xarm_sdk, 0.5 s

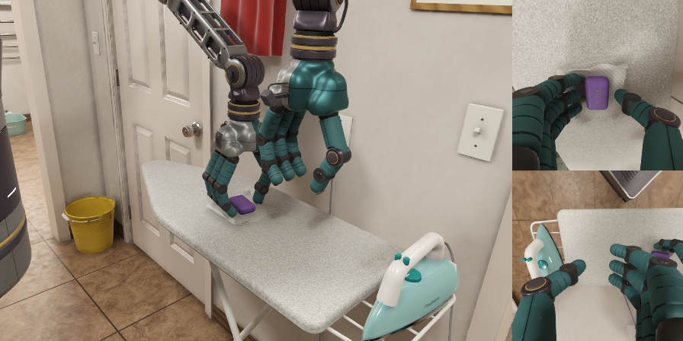R 691 189 1100, 1 0 -100, -70 71 0, 50, tips 0 -40 232, 37 38 235, 0 38 234, -37 38 234. L 553 435 914, 0 0 -100, 85 53 0, 72, tips 0 52 232, 37 -48 235, 0 -49 235, -37 -49 235. Camera 611 -591 1427, -2 92 -38, 100 4 4
right.set_servo_cartesian([691.3, 188.8, 1099.9, -180.0, 0.4, -135.4])
right.set_gripper_position(210)
right.move_thumb(0.0, -40.3, 232.1)
right.move_index(36.8, 37.8, 234.5)
right.move_middle(0.0, 37.8, 234.4)
right.move_ring(-36.8, 37.9, 234.3)
left.set_servo_cartesian([553.4, 434.8, 914.1, 179.8, 0.0, 121.9])
left.set_gripper_position(304)
left.move_thumb(0.0, 51.6, 232.3)
left.move_index(36.8, -48.4, 234.8)
left.move_middle(0.0, -48.7, 234.5)
left.move_ring(-36.8, -48.8, 234.7)

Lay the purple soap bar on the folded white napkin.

right.set_gripper_position(211)
right.move_thumb(0.0, -40.7, 232.2)
right.move_index(36.9, 37.3, 234.4)
right.move_middle(0.0, 37.7, 234.5)
right.move_ring(-36.9, 37.2, 234.7)
left.set_servo_cartesian([551.9, 434.8, 954.5, 179.8, 0.0, 121.9])
left.set_gripper_position(305)
left.move_thumb(0.0, 51.8, 232.2)
left.move_index(36.9, -48.8, 234.8)
left.move_middle(0.0, -49.4, 234.4)
left.move_ring(-36.9, -49.6, 234.7)
